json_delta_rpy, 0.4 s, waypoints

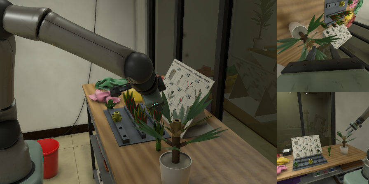R 518 -126 342, 43 59 -68, -8 78 62, 47. Base. Camera 229 -918 703, 26 89 -37, 96 -29 -2

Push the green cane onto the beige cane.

{"arm": {"position": {"x": -20.2, "y": 147.2, "z": -31.0}, "rotation": {"roll": -5.4, "pitch": 6.7, "yaw": 1.8}}, "base": {"forward": 0.0, "left": -0.2, "turn_left": 0.0}}
